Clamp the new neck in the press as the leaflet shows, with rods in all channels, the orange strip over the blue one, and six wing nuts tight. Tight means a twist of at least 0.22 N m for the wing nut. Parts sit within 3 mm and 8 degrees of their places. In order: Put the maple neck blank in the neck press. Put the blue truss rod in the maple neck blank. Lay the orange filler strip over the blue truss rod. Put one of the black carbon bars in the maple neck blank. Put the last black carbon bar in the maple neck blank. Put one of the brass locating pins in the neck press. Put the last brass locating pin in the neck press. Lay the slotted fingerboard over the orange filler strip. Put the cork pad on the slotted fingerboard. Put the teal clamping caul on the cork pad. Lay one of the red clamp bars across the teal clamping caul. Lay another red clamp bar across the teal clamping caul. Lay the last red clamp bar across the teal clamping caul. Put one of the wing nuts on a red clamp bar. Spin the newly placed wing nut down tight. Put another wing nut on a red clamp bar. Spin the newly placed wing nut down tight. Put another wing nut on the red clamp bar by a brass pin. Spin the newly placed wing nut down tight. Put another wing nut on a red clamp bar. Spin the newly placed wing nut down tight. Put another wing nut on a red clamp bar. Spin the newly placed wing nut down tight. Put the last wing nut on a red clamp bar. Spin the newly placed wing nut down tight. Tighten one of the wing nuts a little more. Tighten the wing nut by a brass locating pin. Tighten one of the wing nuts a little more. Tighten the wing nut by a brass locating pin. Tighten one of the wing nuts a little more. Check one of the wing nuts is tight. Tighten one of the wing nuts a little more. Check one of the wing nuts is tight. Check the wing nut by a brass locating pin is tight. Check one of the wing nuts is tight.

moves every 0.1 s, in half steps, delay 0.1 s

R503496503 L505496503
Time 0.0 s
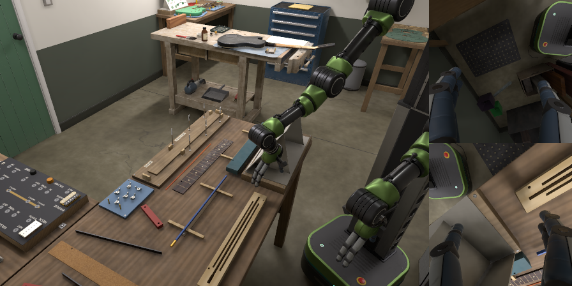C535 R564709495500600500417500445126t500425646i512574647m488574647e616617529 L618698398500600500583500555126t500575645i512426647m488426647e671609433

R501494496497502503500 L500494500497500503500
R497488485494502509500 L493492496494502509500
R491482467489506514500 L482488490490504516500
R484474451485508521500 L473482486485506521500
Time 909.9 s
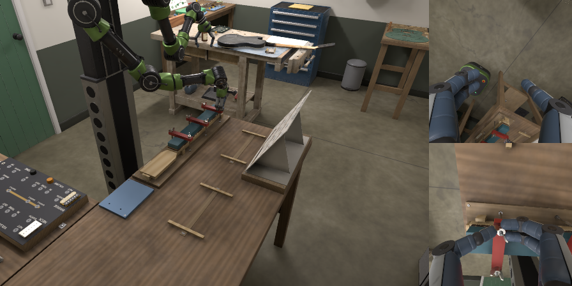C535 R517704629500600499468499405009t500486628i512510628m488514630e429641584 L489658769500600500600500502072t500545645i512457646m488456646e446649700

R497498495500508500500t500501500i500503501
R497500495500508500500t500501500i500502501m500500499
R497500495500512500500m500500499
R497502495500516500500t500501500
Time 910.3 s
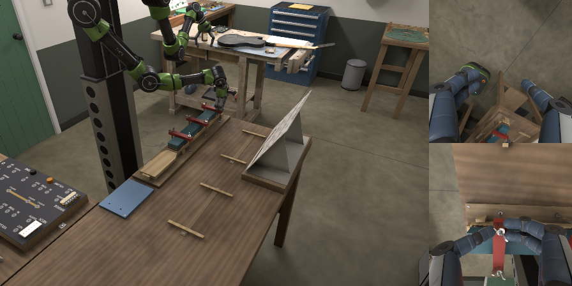C535 R517704629500600499464499407012t500484629i512513630m488514630e429642584 L489658769500600500600500502072t500545645i512457646m488456646e446649700

R499500496500520500500t500502499m500499500
R499500496500520500500i500499500m500498500
R499500496500520500500t500503498i500499499
R497500495500520500500m500497499
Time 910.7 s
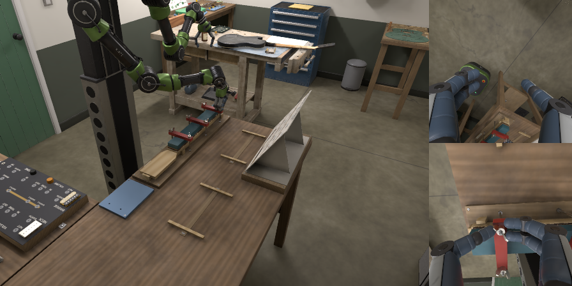C535 R517704629500600499455499411013t500484629i512514630m488515630e427643584 L489658769500600500600500502072t500545645i512457646m488456646e446649700

R497500495500522500500
R497500495500522500500
R499500496500522500500t500504499
R499500496500520498500
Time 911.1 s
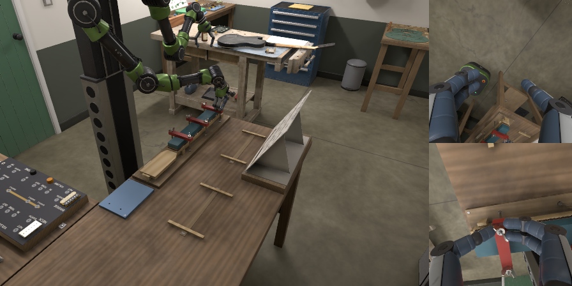C535 R517704629500600499445499416012t500484629i512513629m488515630e426644584 L489658769500600500600500502072t500545645i512457646m488456646e446649700

R499500496500520498500i500499500
R497500493500520500500
R497500493500522500500t500503498
R497500495500522500500t500502499i500501500m500498499
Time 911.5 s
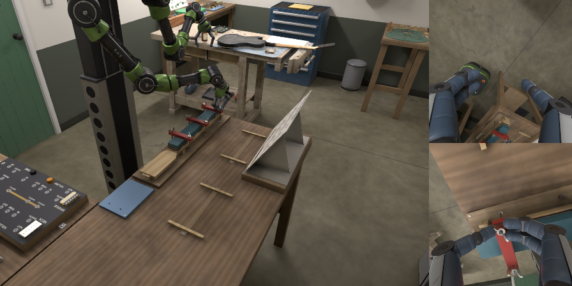C535 R517704628500600499436499423012t500485629i512512629m488515630e424644584 L489658769500600500600500502072t500545645i512457646m488456646e446649700

R497500495500522500500
R497500495500520500500t500501499
R497500495500520500500
R497500495500522500500t500503499
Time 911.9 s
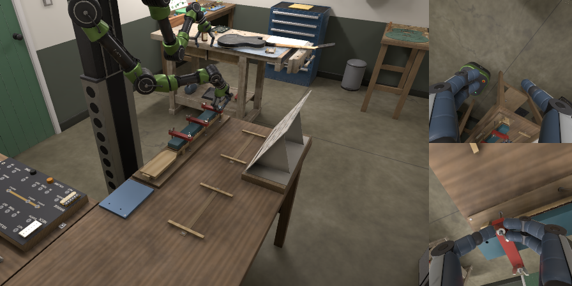C535 R516704628500600499428499431013t500484629i512513629m488515630e423645584 L489658769500600500600500502072t500545645i512457646m488456646e446649700

R497500495500522500500t500504498i500499500m500497498
R497500495500520498500t500506497i500498499m500496498
R497500495500514498500
Rt500505498
